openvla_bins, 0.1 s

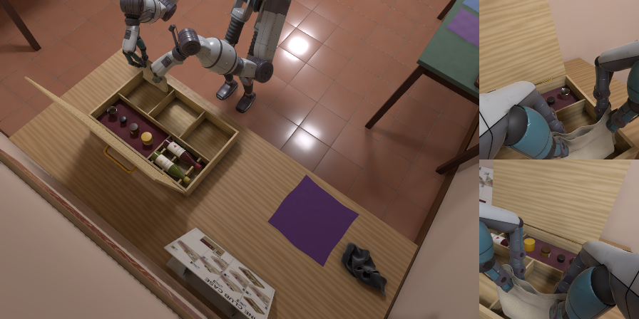R -453 -452 1464, 23 55 81, -51 77 -38, 0, tips 21 42 154, 29 62 155, 5 63 155. L -373 -394 1448, -33 14 93, 68 -65 34, 0, tips 21 -46 155, 30 -66 156, 5 -65 155. Base. Camera 2197, 8 -40 -91

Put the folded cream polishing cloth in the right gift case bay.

129 128 132 129 127 127 0 128 128 128 128 128 128 128 128 128 128 129 131 127 129 129 0 128 128 128 128 128 128 128 128 128 128 128 128
